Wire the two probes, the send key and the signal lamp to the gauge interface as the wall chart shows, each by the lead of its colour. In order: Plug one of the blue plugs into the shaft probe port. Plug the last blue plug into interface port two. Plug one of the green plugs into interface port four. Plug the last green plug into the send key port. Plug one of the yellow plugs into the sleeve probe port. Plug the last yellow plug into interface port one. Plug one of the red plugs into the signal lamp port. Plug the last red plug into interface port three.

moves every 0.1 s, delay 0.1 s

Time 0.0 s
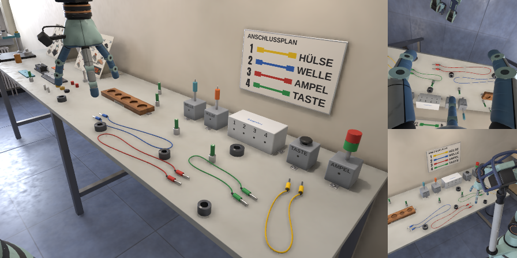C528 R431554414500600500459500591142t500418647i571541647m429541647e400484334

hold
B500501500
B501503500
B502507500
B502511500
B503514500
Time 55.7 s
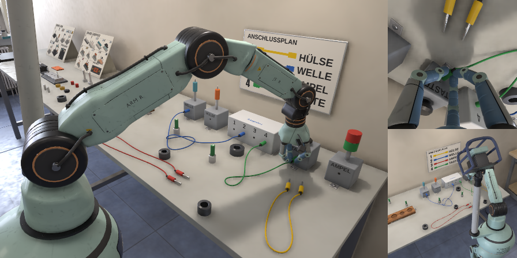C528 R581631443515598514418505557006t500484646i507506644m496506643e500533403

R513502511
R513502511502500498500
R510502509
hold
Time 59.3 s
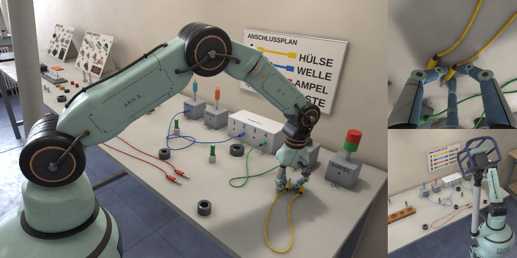C528 R571640419500600500410500543021t500482647i517510647m484510647e501530397

Rt500500499i496497500m501500500
R499506500t500507497i493496496m508495496
Rt500519491i479488487m522487487
R500506500t500529483i469482475m532482475
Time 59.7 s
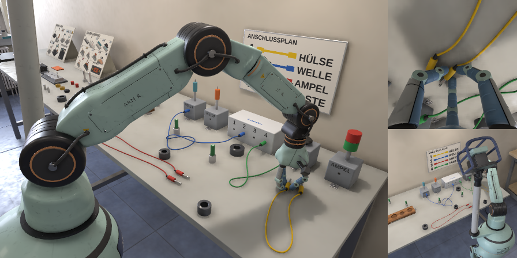C528 R570640419501600500410501543017t500483647i514508647m486508647e501530397

Rt500530481i468480473m531481473
Rm524481477
hold
R498505501
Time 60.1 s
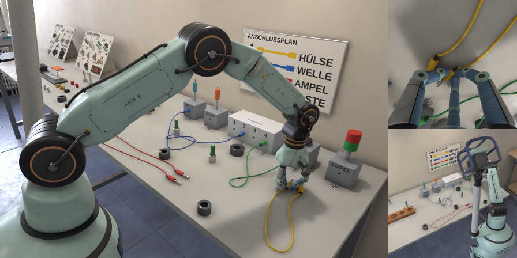C528 R571640418501600499410502543008t500486646i510509645m498508642e501530397

hold
hold
R499500502500500501500
R499496503500500500500
R499491503
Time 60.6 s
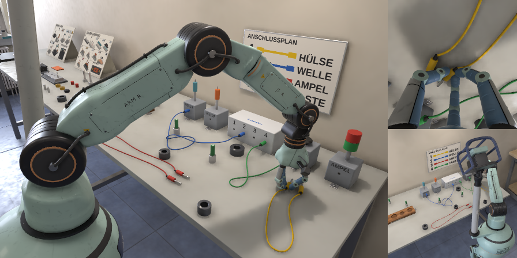C528 R571640419502600499410502543008t500486646i509509645m498508642e500530397

R498487501t500524486i476483481m516484484
R497482502t500521489i480485485m513485488
R496475506
R490469514
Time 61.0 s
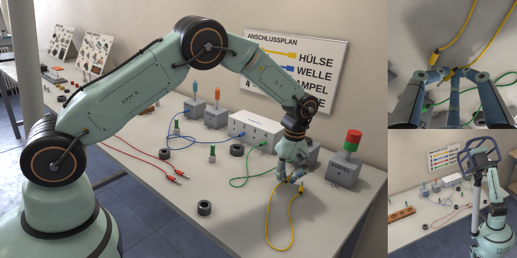C528 R570633420502600499410502543008t500485646i510509645m498508642e499527397

R485465521500501500500
R478466527
R474470531500502500500
R470477535501502500500
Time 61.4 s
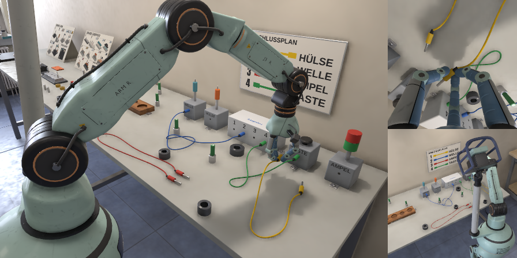C528 R561617432502600499411502545008t500485646i510509645m498508642e489516400

R468484538501502501500
R467490540501502501500
R466494541501503500500
R467497541501503500500
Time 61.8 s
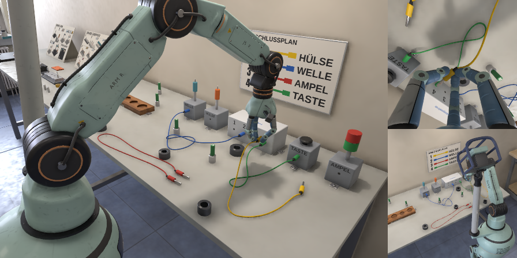C528 R549612448502600500412502547008t500485646i509509645m498508642e482512405

R468498541501502500500t500523487i478484483m515484486
R469500540501502501500t500522488i479485485m514485488
R468501540501502501500
R467503541501503500500m514485487
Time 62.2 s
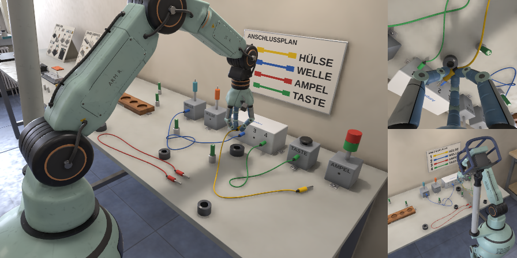C528 R535611466503600501414502551008t500486646i509509645m498508642e476511412

R466503542i479485484
R467502541501502500500
R468503540501503500500
R468505540501503500500
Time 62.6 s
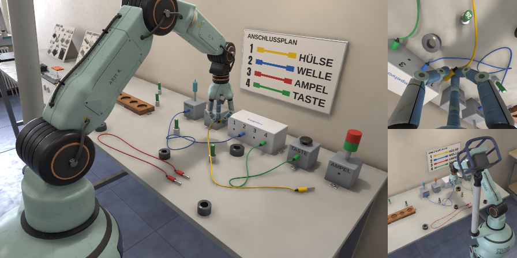C528 R521613485503600502416502554008t500486646i509509645m498508643e471513420

R468509540501502500500
R469515539501502500500
R471522536
R478526529501501500500t500523486i477484482m516484485
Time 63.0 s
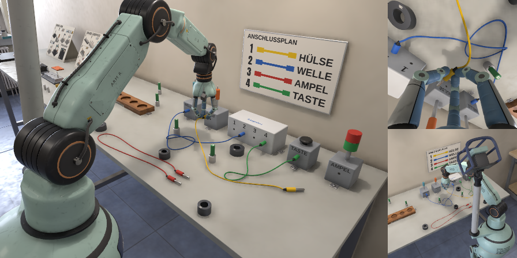C528 R508618503504600502418502557008t500486646i509509645m498508643e467519431

R486526522t500522488i479485484m514485487
R494523517
R501518514
R504512510
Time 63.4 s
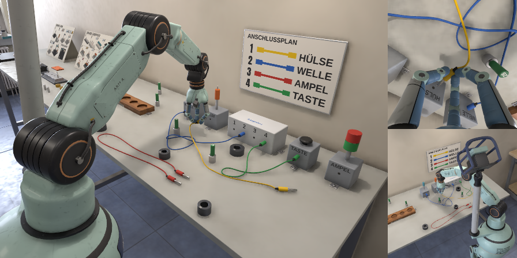C528 R503629513504600502418502557008t500486647i509509645m498508643e466530440

R504508507
R503503503
hold
hold
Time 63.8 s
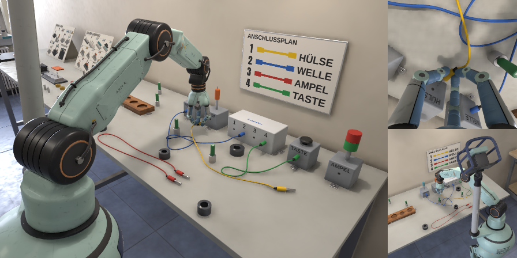C528 R504631515504600503418501557008t500486647i509509645m498508643e467533442

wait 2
R502500502
R504499503
R505499503
R504500504
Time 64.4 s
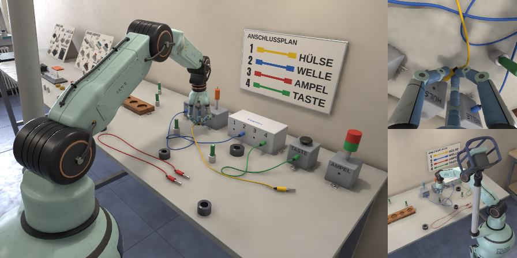C528 R506631515504600503418501557008t500486647i509509645m498508643e467534442

R503501504
R503501504
R504501504
R504501504501501500500
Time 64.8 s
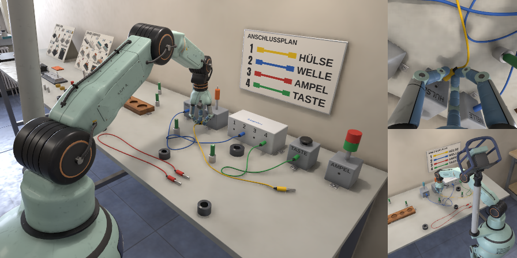C528 R507631517504600503418501557008t500486647i509509645m498508643e468536443

R504500505
R504500505500500500500t500525486i476483481m517483484
Rt500522488i479485484m514485487
R501500501t500525485i476483480m517483483
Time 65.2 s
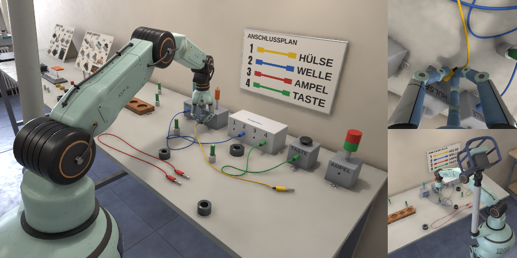C528 R509631519504600503419501558008t500485647i509509645m498508643e469539444

Rt500527483i473481477m520482480
Rt500530481i471480474m523480477
hold
R502501502503500497500
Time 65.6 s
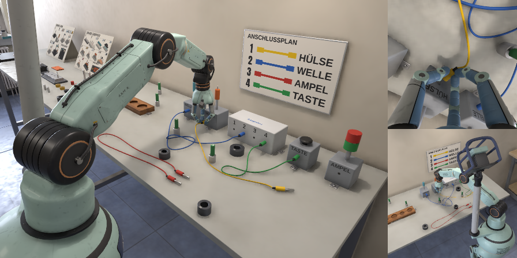C528 R509631519504600503418501558007t500486647i509508645m498508643e469539444

R503501504506499494500
R504500506508499492500
R506500508509499491500
R508500510509499491500
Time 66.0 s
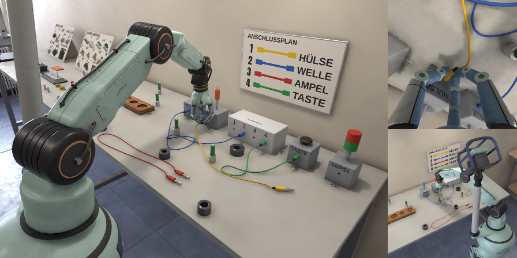C528 R509631519512599511418504558008t500486647i509509645m499508642e466532442

R511500512509499491500
R513501514507499493500
R515501516
R515501516
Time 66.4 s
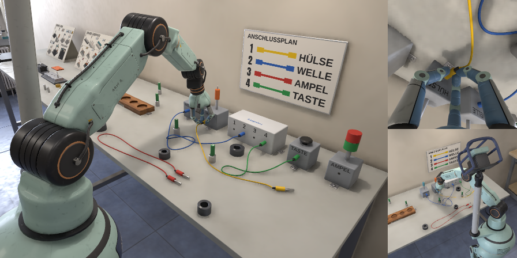C528 R510631520521596518419507558010t500486646i512510645m502509642e465530440

hold
hold
hold
R501503504501500500500i467478473m519481478
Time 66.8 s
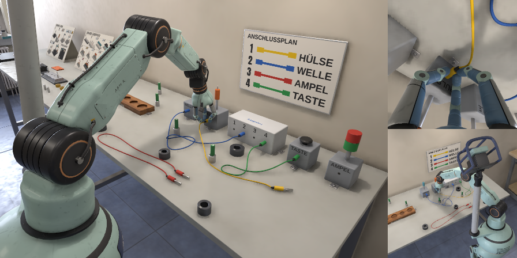C528 R513631522522595520419507558010t500486646i512510645m502509642e466531441

R499502502500500500500t500524486i473481480m515484484
R497501501t500509494i488490493m500493496
R496499499500500500500t500496499i503498500m487501503
R495495497t500493500i508501501m482504504
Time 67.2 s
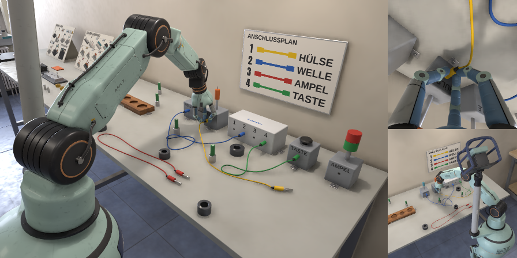C528 R513631522522595519419507558010t500485647i511509645m500508642e465530441

R495490495t500493500i509502502m483503505
R498486493t500493501i512504503m484505504
R502484489t500497500m487502502
R509485478500501501500i502501500m495501501
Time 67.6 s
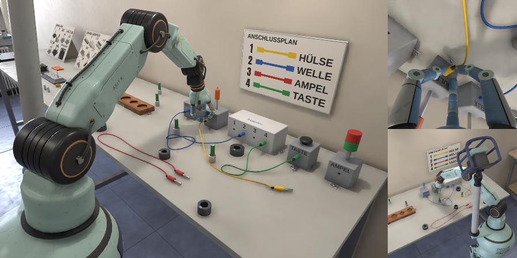C528 R511626520522595520419507558030t500476647i520511647m481512647e464524437

R516488467499503501500t500501500m500499500
R522492459498507501500i498499499m503499500
R525497457498511502500
R525499458498514503500
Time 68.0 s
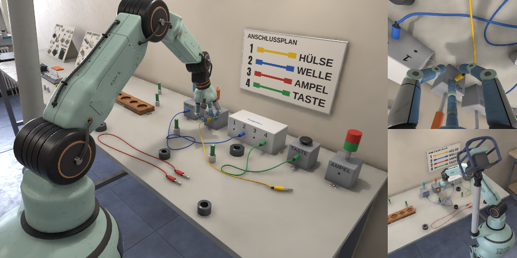C528 R518622504522596517424507564032t500477647i521512647m479512647e467516428

R524499460497516504500
R524500460497516504500
R523499460497516504500
R523500461498517504500
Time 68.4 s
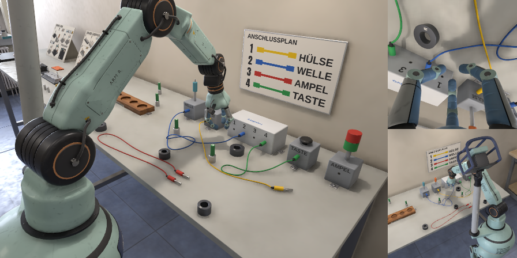C528 R527621488520597510438505578031t500477647i521512647m480511647e470514422

R523501463498517504500
R523501463498516504500
R522500462498516504500
R523501461499517504500
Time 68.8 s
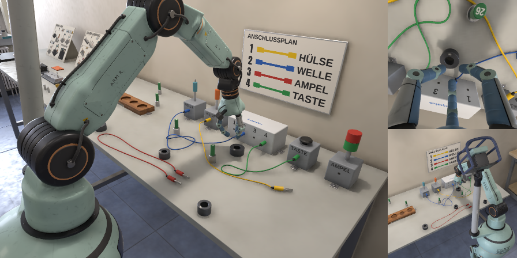C528 R538622468515599503462503592031t500477647i521512647m480511647e476513414

R524503461499516504500
R524502461500516504500
R524501461500516504500
R523501461500516504500
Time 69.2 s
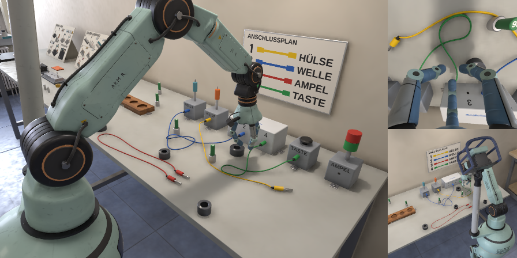C528 R546622453509600500483502599031t500477647i521512647m480511647e481513409

R523503460500516505500
R525503460500515504500
R526503460501514503500
R524504461501510502500
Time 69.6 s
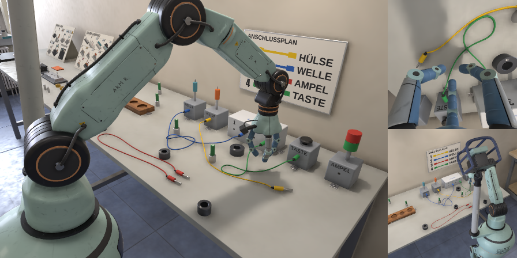C528 R556623435502600499507501600031t500477647i521512647m480511647e488516402

R520506464500506501500
R515508473500503501500
R511509481
R507509489
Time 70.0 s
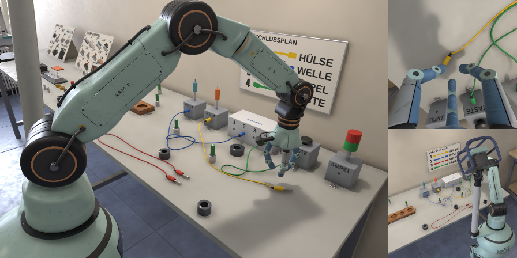C528 R564626419500600500518500598031t500477647i521512647m480511647e493519395

R503508496
hold
hold
R500500501
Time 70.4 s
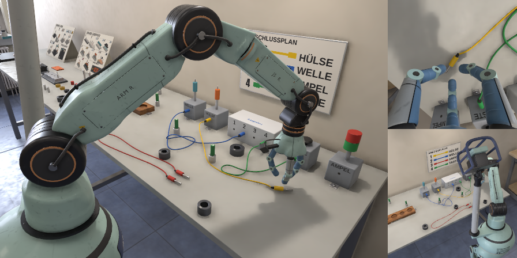C528 R566629416500600500518500598031t500477647i521512647m480511647e495521394

hold
hold
hold
R496507500500501500500
R492514501
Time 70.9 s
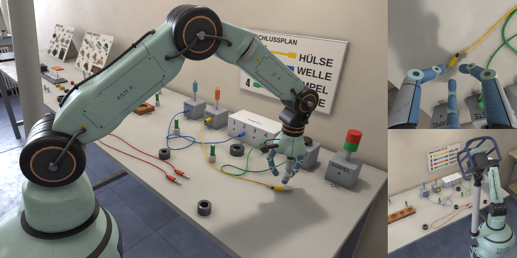C528 R565630417500600500519500598031t500477647i521512647m480511647e495521395

R492516502
R493516503499501499500
R496515502
R498513501500500500500
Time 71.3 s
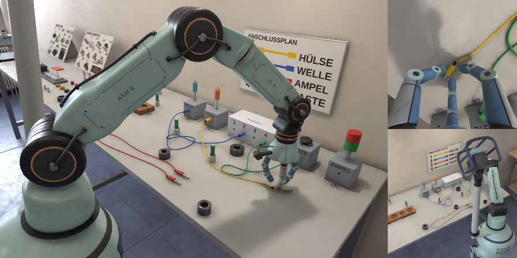C528 R563637418500600499520501598031t500477647i521512647m480511647e496523396

R500509500
R500507500t500505500i496498500m505497500
R500505500
R500504501t500505500i496498500m505497500
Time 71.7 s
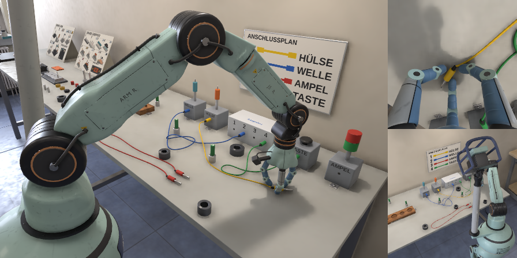C528 R563640418500600500520500598027t500479647i519511647m481510647e497524396

R500505501t500505500i496498500m505498500
Rt500501500i496498500m505498500
R499506500i496498500m501500500
Ri496498500
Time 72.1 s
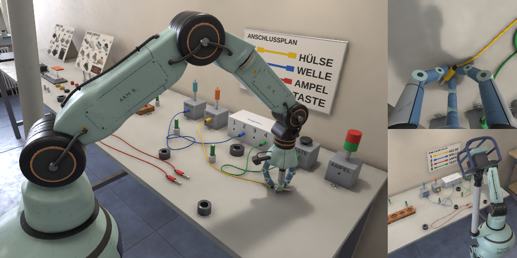C528 R563640418501600500520500598018t500482647i514508647m485508647e497524396

Ri496498500
R500507500t500511495i488493493m514492493
R500507500t500521488i476486482m527485482
Rt500529482i468481472m534480472
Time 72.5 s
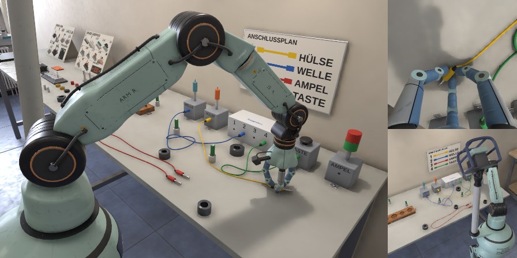C528 R563640418500600499520500598012t500483646i511508645m489507645e497524397

Ri471481474m527482476
Rm523483478
Ri473482476
hold
R500504502
R499500504
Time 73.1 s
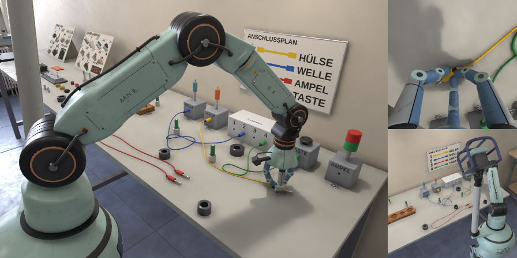C528 R563640418500600499520501598007t500485645i508507644m496507642e497525397

R498496505500500500500
R497491504t500524486i475483479m520484481
R496487505t500519490i481486486m514487488
R495482508
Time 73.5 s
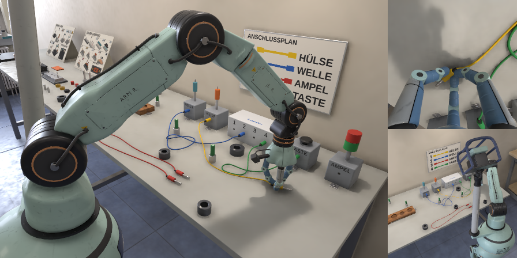C528 R562638420500600499520501598007t500485645i508507644m496507642e495522397

R493476512500498500500
R488470519500493500500
R485464525500488500500
R481462530500482500500
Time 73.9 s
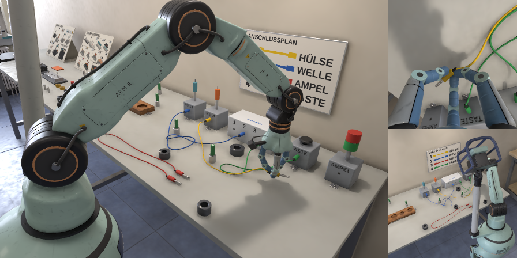C528 R559628425501600499515501599007t500484645i508507644m496507642e491517398

R479463535500477499500t500521489i480485484m516486487
R476472541500475499500m516486486
R472481546500475500500t500520489i481486485m515487487
R470490547500474500500
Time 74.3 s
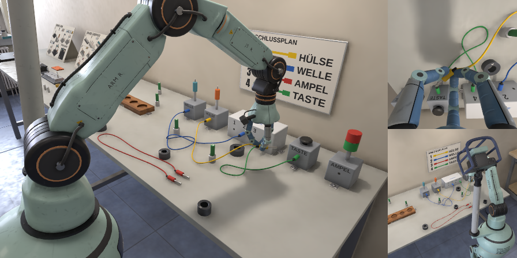C528 R550613441503600499483501599007t500484646i508507644m496507642e482510403

R469497546500474500500
R470503546501475500500
R471508548501475499500
R473515546501476499500
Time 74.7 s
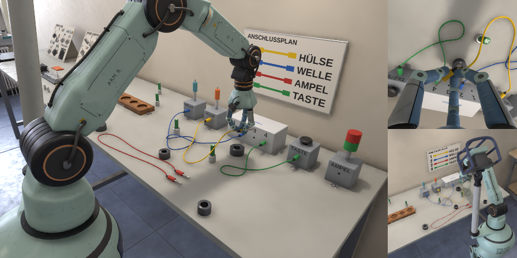C528 R536611464504600500442502582007t500484646i508507644m496507642e475511413

R474522544501477500500
R480529538501482500500t500521489i479485484m517486486
R487532531501488500500t500524486i477484480m519484482
R496528523501494500500t500526484i474482477m522483479
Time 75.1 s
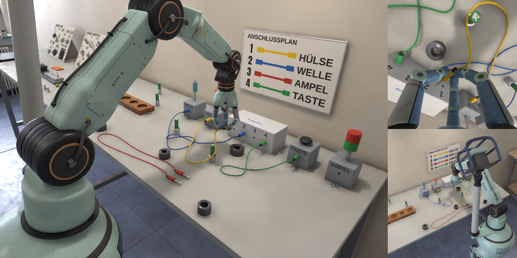C528 R527620481504600502422502562007t500484646i508507644m496507642e475517422

R502521517t500527483i473481475m524482478
R504513511t500525485i475483478m521483480
R504508507t500523487i478484482m519485484
R503504503t500520489i481486485m515487487
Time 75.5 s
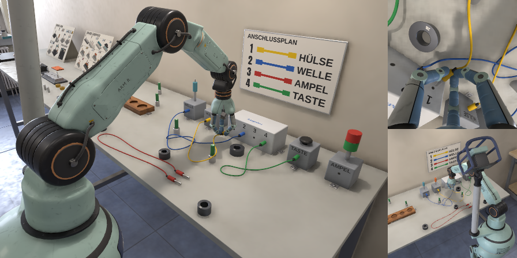C528 R527630490504600502418502558006t500485646i507507644m496507643e477526429

hold
hold
hold
R501499501500499500500
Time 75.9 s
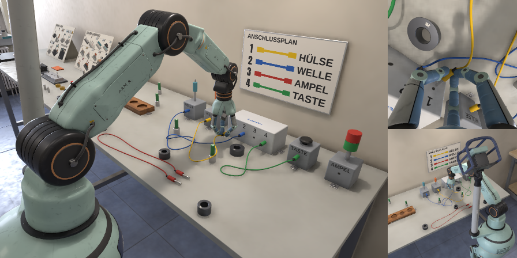C528 R528631490504600503418501558007t500485646i507507644m496507643e477526429

R503499502500497500500
R505500503501497500500
R504499503
R503499503
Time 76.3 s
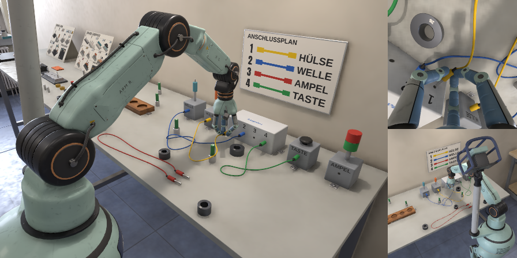C528 R529631491504600504417501555007t500485646i507507644m496507643e478527429

R503500503
R504502503
R504502504
R504501504
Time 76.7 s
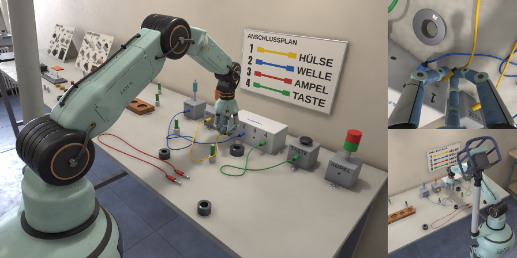C528 R531631492504600504417501555007t500485646i507507644m496507643e479530430

R504500504
hold
hold
R500500501500500499500i480486484m516486486
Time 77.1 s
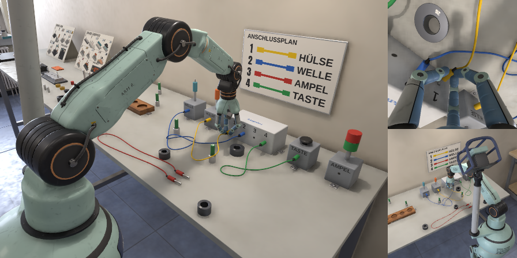C528 R532631493504600504417501555007t500485646i507507644m496507643e480531431

R502501502503500495500i481486485m515487487
R503501503507500492500
R505500504510500490500t500521489i479485484m517486486
R508501506511499490500t500524486i476483480m519484482
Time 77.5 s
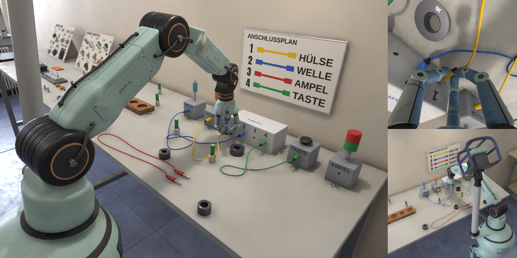C528 R532631494512599510417504555007t500485646i508508644m496507642e478528429

R510500509510499490500t500526484i473481476m521482479
R511500511510500490500t500527483i471480474m522481478
R513500514507500493500
R515500515
